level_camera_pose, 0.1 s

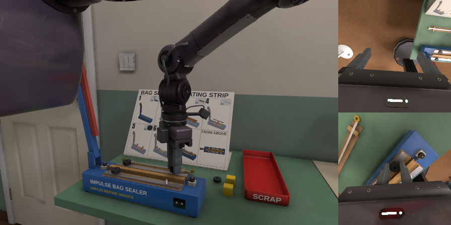R 14 255 548, 0 100 0, 41 0 -91, 24. L -388 -5 804, 0 100 0, 94 0 -34, 110. Base. Camera 341, 0 18 98, 100 0 0
R503564387500600500541500409024 L403499451500600500594500466110 B500500500

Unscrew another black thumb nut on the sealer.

R503564387500600500541500409039
